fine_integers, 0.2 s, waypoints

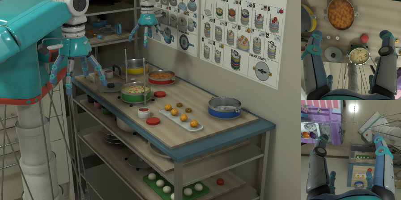R 327 -348 348, 0 0 -100, 0 100 0, 126, tips 0 -73 123, 72 0 123, 0 72 123, -72 0 123. L 385 442 245, 0 0 -100, 100 3 0, 126, tips 0 83 117, 83 0 117, 0 -83 117, -83 0 117. Base. Camera 704 -1387 750, -16 91 -39, 99 16 -2
32701,-34849,34771,-2,-31404,-8,12610,0,-7258,12321,7241,0,12326,0,7239,12327,-7241,0,12326,38450,44245,24523,21919,22494,-66,12610,0,8312,11681,8271,0,11732,0,-8281,11681,-8278,0,11688,0,0,0

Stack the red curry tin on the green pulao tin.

32721,-34848,34765,-3,-31408,-1,12610,0,-7253,12323,7235,0,12329,0,7235,12329,-7235,0,12329,39718,48294,21940,21568,22911,55,12610,0,8320,11648,8276,0,11754,0,-8358,11626,-8245,0,11706,-1,-2,6
